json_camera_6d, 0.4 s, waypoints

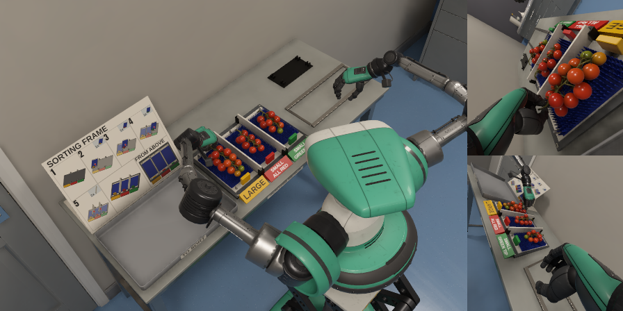R 410 -218 1630, -12 60 79, -98 -22 2, 26, tips 15 26 124, 21 68 125, 4 67 125, -13 68 121, -27 70 109. L -107 -21 1652, -19 40 90, -73 56 -40, 0, tips 21 -62 113, 24 -81 129, 7 -44 74, -10 -40 66, -21 -39 59. Base. Camera 2189, -5 -63 -78
{"right": {"position": [0.410, -0.218, 1.630], "rotation": [-0.181, 0.769, -0.614, -0.976, -0.215, 0.019], "gripper": 0.026, "thumb": [0.015, 0.026, 0.124], "index": [0.021, 0.068, 0.125], "middle": [0.004, 0.067, 0.125], "ring": [-0.013, 0.068, 0.121], "little": [-0.027, 0.070, 0.109]}, "left": {"position": [-0.107, -0.021, 1.652], "rotation": [0.657, 0.732, -0.181, -0.728, 0.555, -0.402], "gripper": 0.000, "thumb": [0.021, -0.062, 0.113], "index": [0.024, -0.081, 0.129], "middle": [0.007, -0.044, 0.074], "ring": [-0.010, -0.040, 0.066], "little": [-0.021, -0.039, 0.059]}, "base": [0.000, 0.000, 0.000]}

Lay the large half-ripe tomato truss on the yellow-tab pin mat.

{"right": {"position": [0.410, -0.218, 1.630], "rotation": [-0.181, 0.768, -0.614, -0.976, -0.215, 0.019], "gripper": 0.026, "thumb": [0.015, 0.026, 0.124], "index": [0.021, 0.067, 0.125], "middle": [0.004, 0.067, 0.125], "ring": [-0.013, 0.069, 0.121], "little": [-0.027, 0.071, 0.109]}, "left": {"position": [-0.107, -0.021, 1.653], "rotation": [0.657, 0.732, -0.180, -0.728, 0.555, -0.402], "gripper": 0.048, "thumb": [0.015, -0.007, 0.124], "index": [0.017, -0.104, 0.124], "middle": [0.007, -0.044, 0.074], "ring": [-0.010, -0.041, 0.065], "little": [-0.021, -0.039, 0.059]}, "base": [0.000, 0.000, 0.000]}
